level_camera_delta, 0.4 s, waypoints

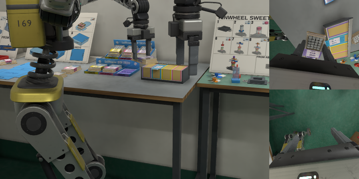R 129 213 924, 0 100 0, 13 0 -99, 110. L 24 310 1546, 1 100 0, 85 -1 53, 56. Base. Camera 435, -1 29 96, 100 2 0

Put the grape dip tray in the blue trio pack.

R500500500500500500500 L465484628501549501496 B500500500
